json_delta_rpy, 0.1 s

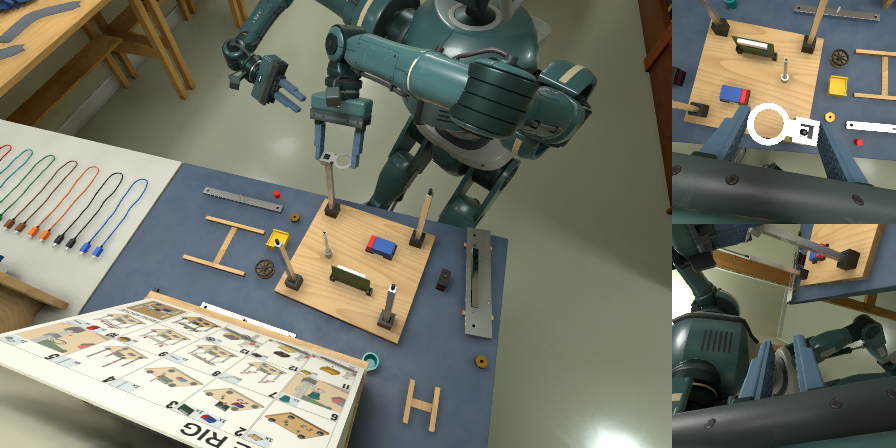R 298 -264 196, -16 95 -26, 53 -14 -84, 21. L 373 -30 240, 43 28 -86, 40 -91 -10, 70. Base. Camera 682 362 805, -30 -42 -86, -74 67 -6

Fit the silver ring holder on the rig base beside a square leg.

{"left": {"position": {"x": -1.1, "y": 0.6, "z": -2.2}, "rotation": {"roll": -0.6, "pitch": -2.2, "yaw": 0.1}, "grip": 0.54}}
